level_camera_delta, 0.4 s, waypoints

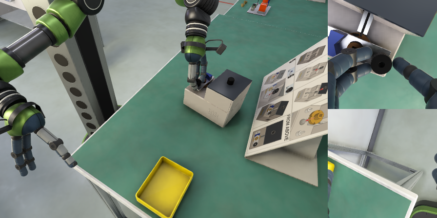R -274 427 212, 31 80 -51, -91 41 9, 126, tips 0 -75 146, 12 74 147, -12 74 147. L 108 407 493, 15 98 -12, -41 -5 -91, 26, tips 0 22 146, 12 -21 146, -12 -21 146. Base. Camera 522, 0 74 67, 100 0 0

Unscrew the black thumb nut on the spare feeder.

R500500500500500500500 L499500501515608488502i500499500m500499501 B500500500
